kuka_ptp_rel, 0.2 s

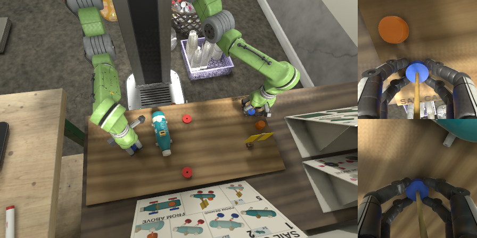R joints -7 19 17 72 137 128 109, 580 -123 41, 8 6 -100, 84 54 10, 18, tips 19 -17 145, 18 17 146, -18 15 145, -18 -15 145. L joints 27 5 43 53 44 -126 95, 499 412 27, 0 0 -100, -21 -98 0, 25, tips 18 18 147, 18 -23 147, -18 -21 147, -18 22 147. Torso joints 665. Base. Camera 798 -10 740, -39 12 -91, 18 98 5

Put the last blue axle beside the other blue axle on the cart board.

R: PTP_REL {A1 -0.06, A2 0.14, A3 -0.08, A4 -0.11, A5 0.03, A6 -0.06, A7 0.09}
R: GRIP(3.3)
R: SET_index({index_x 0.0, index_y 0.0, index_z -1.0})
R: SET_middle({middle_x 1.0, middle_y 0.1, middle_z 0.1})
L: PTP_REL {A1 0.01, A2 0.05, A3 -0.03, A4 -0.04, A5 0.00, A6 0.01, A7 -0.02}
L: GRIP(20.6)
L: SET_index({index_x 0.0, index_y -2.3, index_z -0.7})
L: SET_middle({middle_x 0.0, middle_y -1.0, middle_z -1.0})
L: SET_ring({ring_x 0.0, ring_y 3.0, ring_z -0.9})
